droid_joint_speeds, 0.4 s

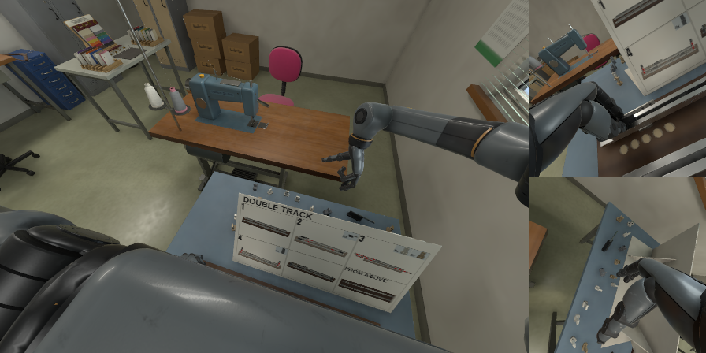R joints 84 46 -101 64 -63 83 -42, 567 -114 221, -7 58 -81, -46 -74 -49, 96, tips 17 -13 122, 29 106 123, 6 107 125, -13 40 67. L joints 10 89 -113 123 -73 -59 152, 145 255 61, 8 -16 -98, -100 -3 -8, 0, tips 16 -37 123, 24 -53 125, 6 -54 124, -14 -43 56. Torso joints 734. Base. Camera 120 21 739, 56 17 -81, 29 -96 0

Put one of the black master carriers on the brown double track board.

[-0.12, 0.01, -0.62, -0.41, 0.91, 0.03, 1.35, 0.00, 0.000, 0.000, 0.000, 0.000, 0.000, 0.000, 0.000, 0.000, 0.000, 0.000, 0.000, 0.000, 0.00, 0.00, 0.00, 0.00, 0.00, 0.00, 0.00, 1.00, 0.000, 0.000, 0.000, 0.000, 0.000, 0.000, 0.000, 0.000, 0.000, 0.000, 0.000, 0.000, 0.001, 0.000, 0.000, 0.000]
